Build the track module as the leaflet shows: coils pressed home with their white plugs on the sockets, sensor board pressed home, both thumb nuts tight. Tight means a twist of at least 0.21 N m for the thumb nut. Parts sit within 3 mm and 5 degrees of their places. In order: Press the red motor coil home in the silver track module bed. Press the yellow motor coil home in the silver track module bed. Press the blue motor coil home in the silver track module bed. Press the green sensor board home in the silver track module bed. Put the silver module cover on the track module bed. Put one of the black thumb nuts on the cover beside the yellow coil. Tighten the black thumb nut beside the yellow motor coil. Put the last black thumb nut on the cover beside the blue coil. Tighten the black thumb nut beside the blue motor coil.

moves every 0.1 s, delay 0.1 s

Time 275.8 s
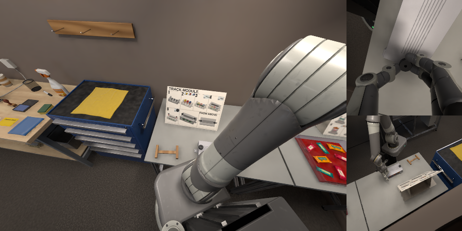C551 R597677323500600500489500599019t500480675i530510675m500523678r470594677e551527289

R498500496500551500500
R497500497500551500500
R496500498500550500500
R496500499500549501500
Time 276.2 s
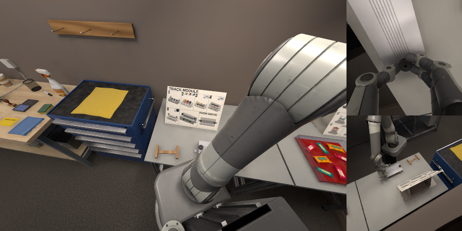C551 R597677321500600500562500578019t500480675i530510675m500523678r470594677e549527290

R495500500500549501500
R495500501500549500500
R496500502500548500500
R496499502500548500500
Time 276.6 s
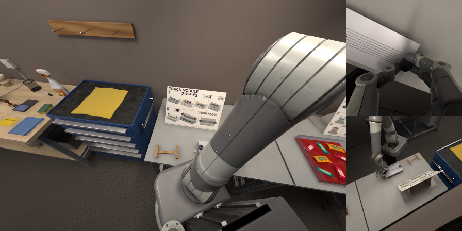C551 R595677321500600500599500514019t500480675i530510675m500523678r470594677e547526291

R496499503500549500500
R497500504500549500500
R498500504500548500500e500500501
R498500504501548500500
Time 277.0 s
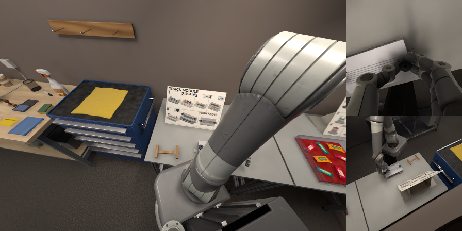C551 R594677321500600500582499443019t500480675i530510675m500523678r470594677e545526292

R499500505501549500500
R500500505500549500500
R501500504500549500500
R501500504501548500500
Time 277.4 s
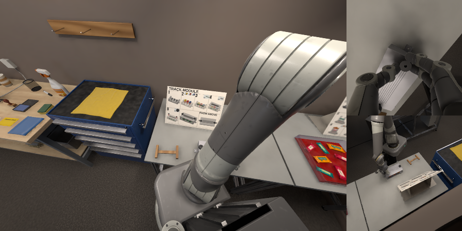C551 R593677323500600499520499402019t500480675i530510675m500523678r470594677e545526293

R502500504501548499500
R503500504500550499500
R503500503500549500500
R503500502500533500500
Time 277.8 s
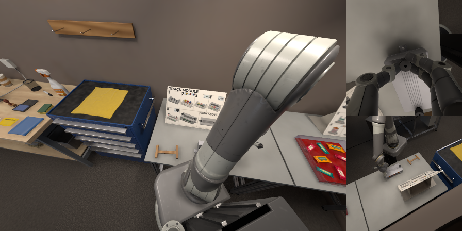C551 R594677324500600500447500415019t500480675i530510675m500523678r470594677e544527296

hold
R501500500500502499500
hold
hold
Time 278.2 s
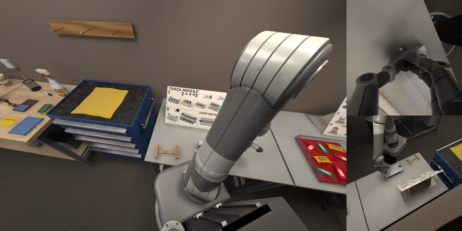C551 R594677325500600499431500428019t500480675i530510675m500523678r470594677e543527298

R499499499500497500500t500515495m500477491
R497498499501495500500t500506498i500499500m500490497
R497498498501494500500t500500499i500501500m500501500
R497498498500490500500t500499499i500502500m500502500
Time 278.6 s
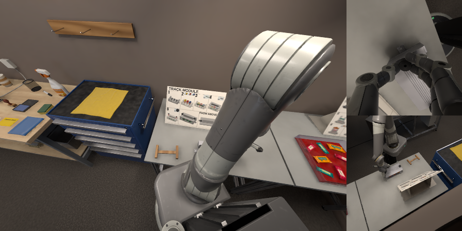C551 R593676324500600500434501425021t500478676i530511675m500522678r470594677e543527297

R497499498500474500500t500499499i500504500m500504500
R497499496500458500500t500498499i500504500m500504500
R498499495500452500500t500494500i500512501m500505500r500513493
R500499496500451500500t500494500i500512502m500502500r500517491
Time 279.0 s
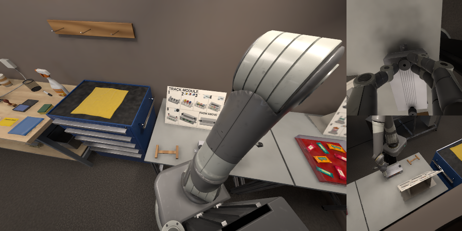C551 R593676323500600501474501403028t500475675i530515675m500526678r470595676e543526295

R501500496500452500500t500495500r500520488
R502500496500452500500t500498500i500505501r500516489
R502500496500452500500r500513490
R503500497500452500500i500502501r500508493
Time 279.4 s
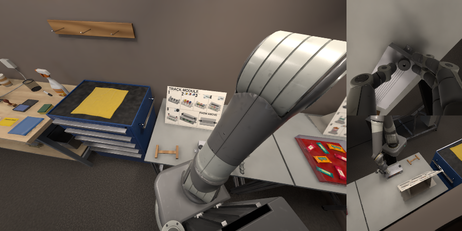C551 R593676322500600501547501412035t500470676i530526677m500528678r470618663e544526292

R503500497500452500500
R504500498500453500500r500502498
R504500498500453500500
R504500499500452500500e506500496
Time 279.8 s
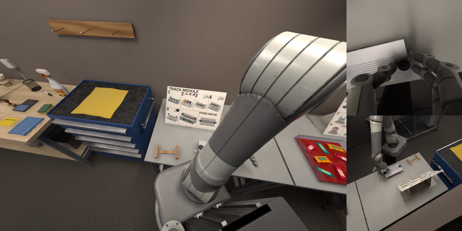C551 R595676321500600501594501466035t500470676i530528678m500528678r470624658e545526291

R504500501500452500500e506500496
R504499501500452500500e505500498
R503499502500451500500
R503500503500451500500
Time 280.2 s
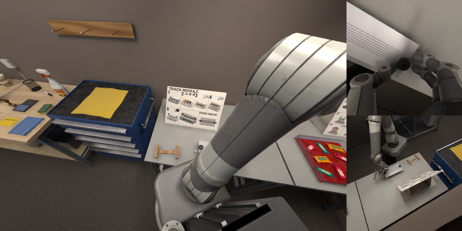C551 R597676321499600500592501540035t500470676i530528678m500528678r470624657e547526290

R503501503500451500500
R502500503500450500500
R501500504500449500500
R501500505500449500500
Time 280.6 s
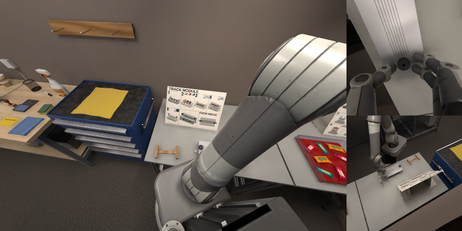C551 R597676322499600500538500592035t500470676i530528678m500528678r470624657e549527290

R500500505500448500500
R499500504500448500500
R498500503500448500500
R498500503500448500500
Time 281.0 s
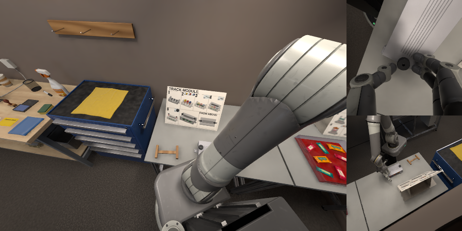C551 R597676324500600499460501591035t500470676i530528678m500528678r470624657e551527290

R497501503500448500500
R496500502500448500500
R495500501500448500500
R495500500500449500500
